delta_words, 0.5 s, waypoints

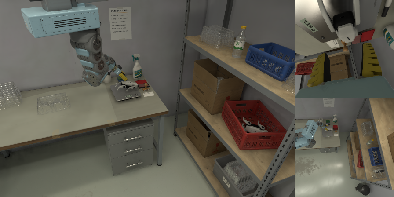R -208 881 1657, 59 78 19, -31 0 95, 80. Base. Camera 1043, 0 56 83, 100 0 0

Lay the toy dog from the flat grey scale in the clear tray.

R left 23 down 1 away 10 ccw 1 tipleft 1 close 1 B500500500
